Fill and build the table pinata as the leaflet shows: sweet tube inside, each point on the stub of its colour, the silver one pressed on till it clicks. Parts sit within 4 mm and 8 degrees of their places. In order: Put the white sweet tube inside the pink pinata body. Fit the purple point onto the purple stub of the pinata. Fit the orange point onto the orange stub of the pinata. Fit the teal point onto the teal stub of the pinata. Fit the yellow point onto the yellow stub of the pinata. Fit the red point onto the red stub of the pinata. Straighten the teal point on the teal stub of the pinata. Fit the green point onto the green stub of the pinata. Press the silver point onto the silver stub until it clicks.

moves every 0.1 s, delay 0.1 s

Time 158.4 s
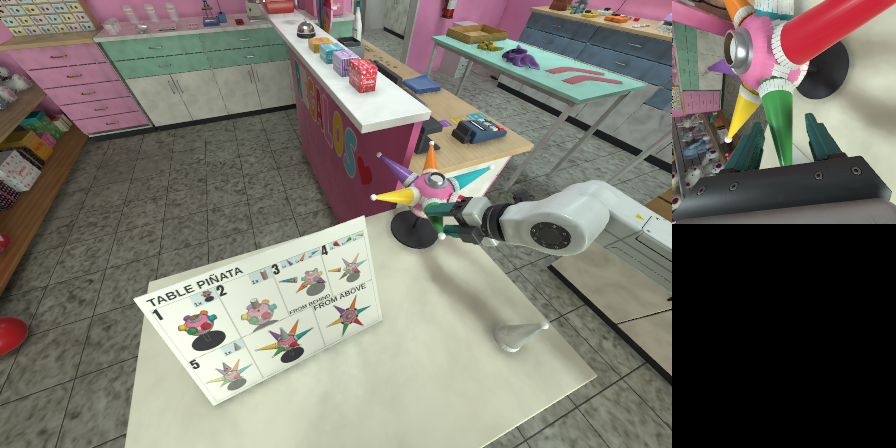C552 R564606338463571560567565464059e640567240 E480552

R530482467488496490500
R532489465486497489500
R534498463485497489500
R534506463485496489500
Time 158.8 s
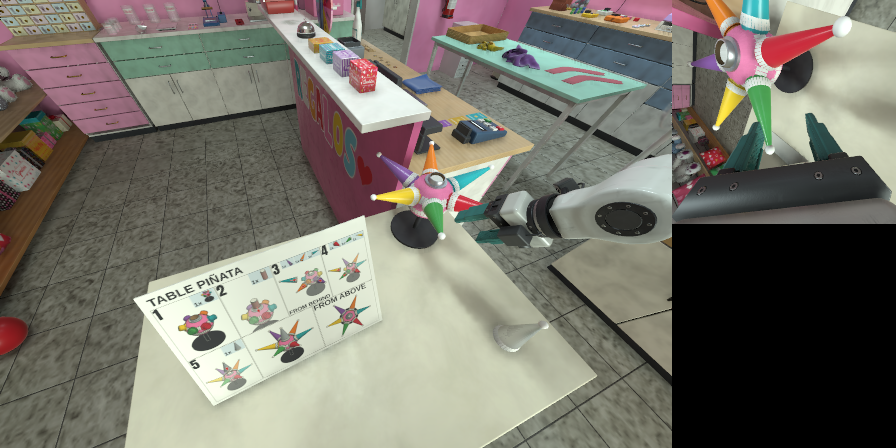C552 R577598323473586544577546457059e647547233 E480552

R534514463485496489500
R533520464485496489500
R532523465485496489500
R532523466485495489500
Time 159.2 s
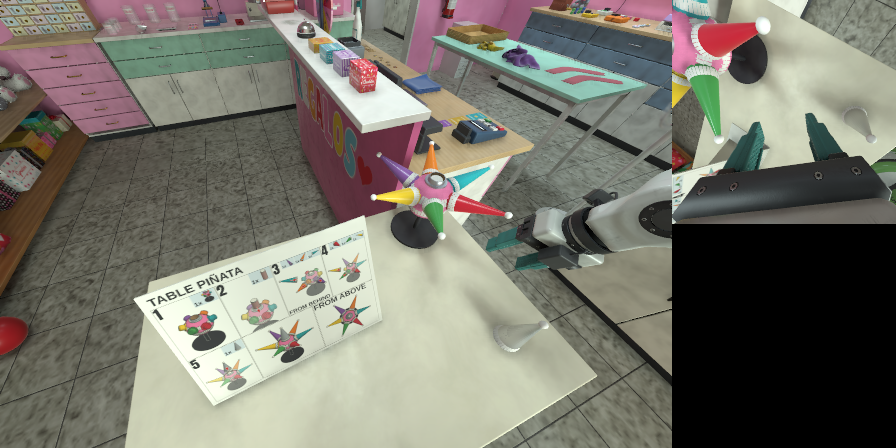C552 R590604309484595526585527454059e649540228 E480552

R531523466485495490500
R530521467486496491500
R527516472490498493500
R522511477495499496500
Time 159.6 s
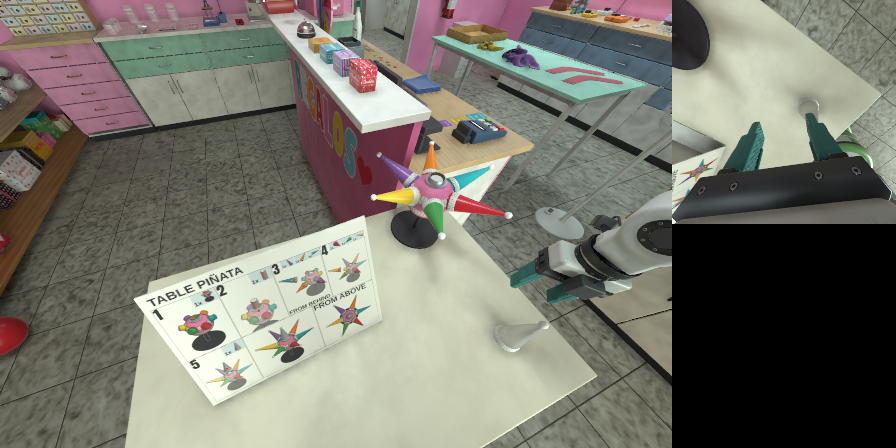C552 R604614294498600503590503457059e649533224 E480552

R514506484
R507502491
R503500497
hold
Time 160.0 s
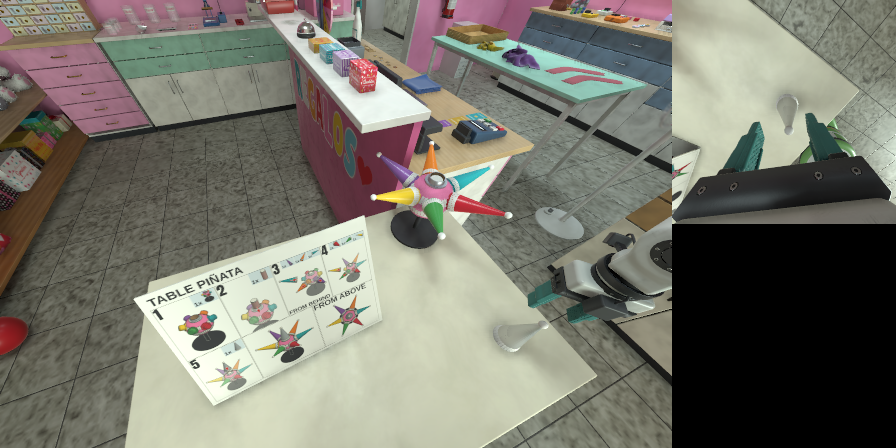C552 R610616288500600500590500457059e649533220 E480552

hold
hold
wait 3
R500502499
R499506499
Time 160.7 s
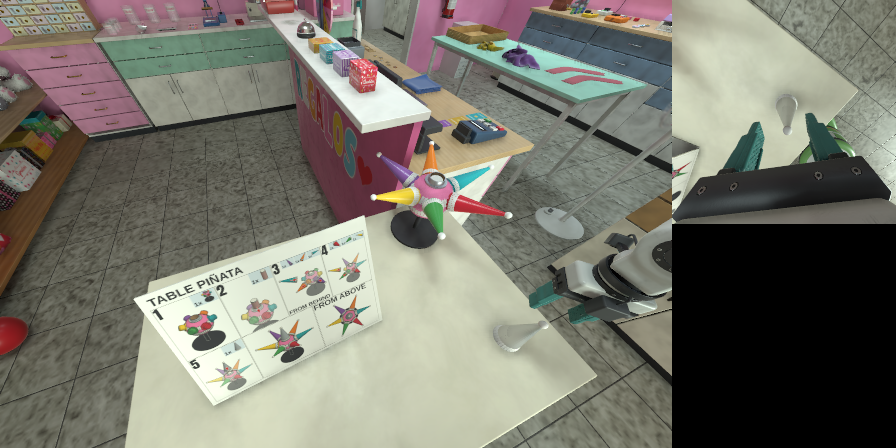C552 R610617288500600500590500457059e649533220 E480552

R498514497
R498522494
R497529492
R496534492
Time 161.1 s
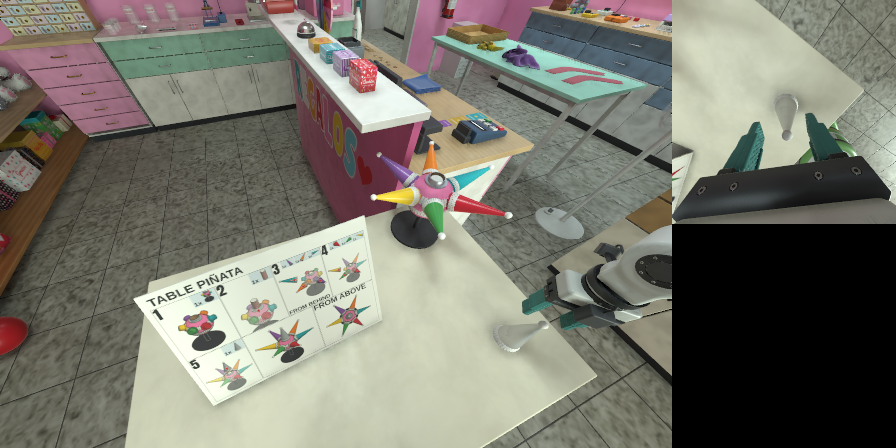C552 R609624286500600500590500457059e649536219 E480552

R497534492
R498530493
R498523495
R499516497500500500500
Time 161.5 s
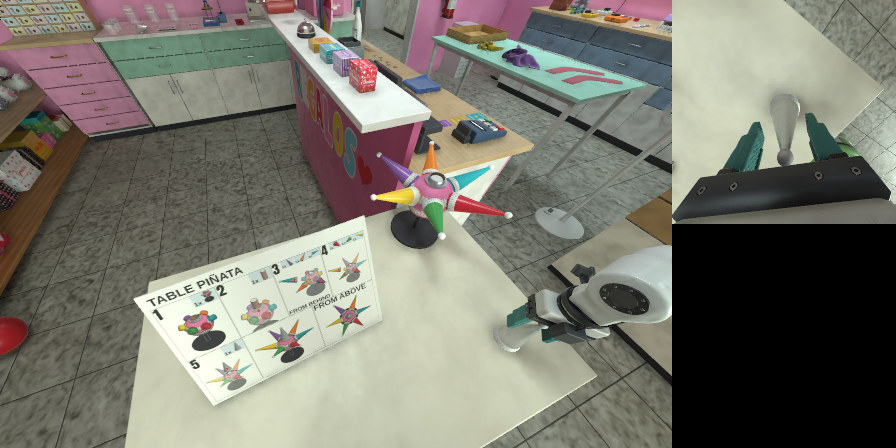C552 R608637283500600500591500458059e648545219 E480552

R499510498
R500506499
hold
hold
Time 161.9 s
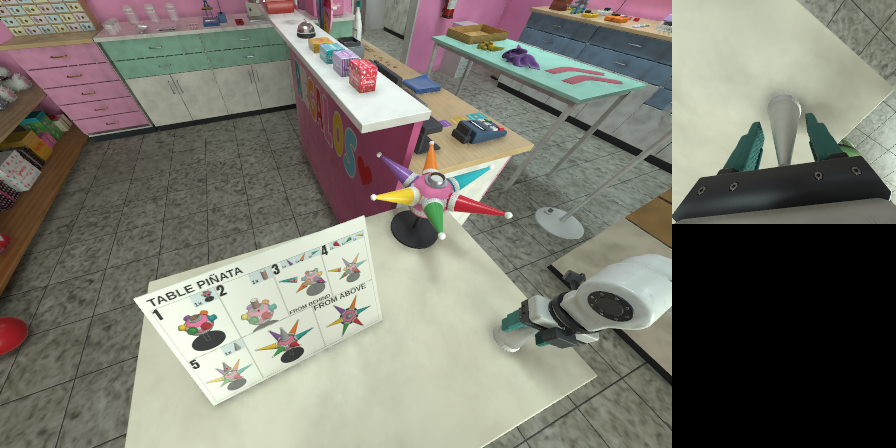C552 R608642282500600500591500457059e647548219 E480552

hold
R500500500500500500460
R500500500500500500460
R500500500500500500460
R500500500500500500460
R500500500500500500460
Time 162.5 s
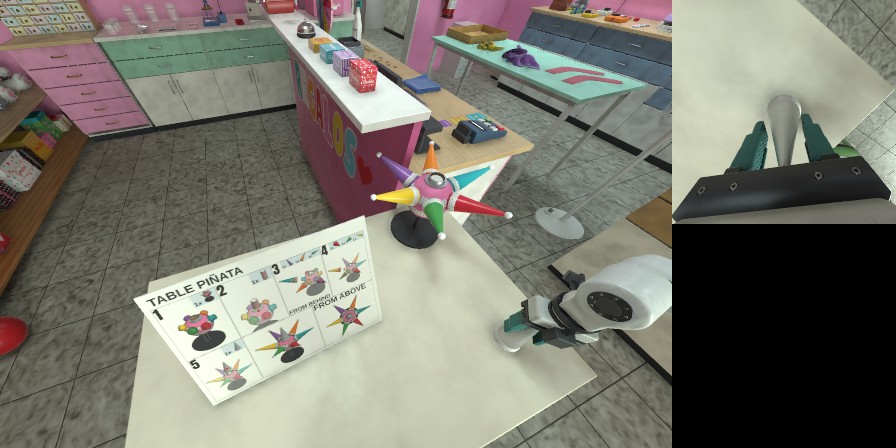C552 R608642282500600500591500457044e647548219 E480552

R500500500500500500461
hold
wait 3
R499497500
R499493501e500499499
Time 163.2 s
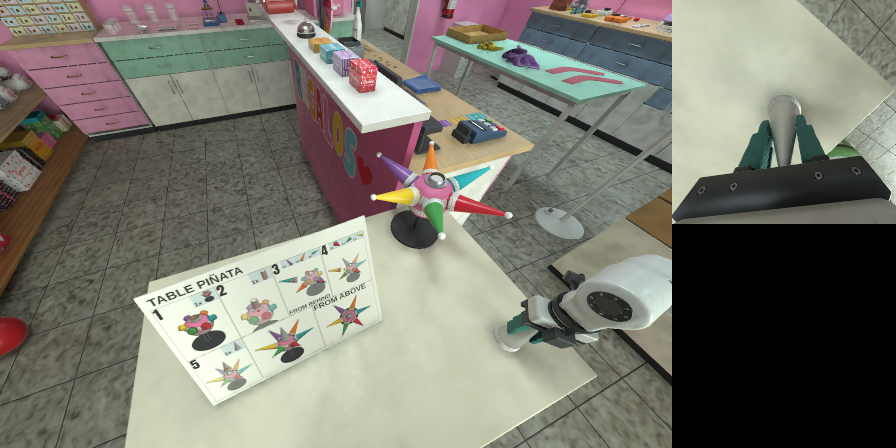C552 R608642282500600500591500457035e647548219 E480552

R498485504e501495501
R497477507
R495470513
R492466517
